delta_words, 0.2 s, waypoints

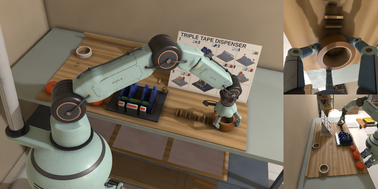R 417 989 866, 13 98 13, 71 -18 68, 91, tips 0 -40 146, 54 22 147, -57 25 147. Base. Camera 1035, 2 69 72, 100 -3 0

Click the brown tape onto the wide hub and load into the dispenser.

R left 1 up 2 near 1 tipaway 0 close 15t500506499i462487494m539486495
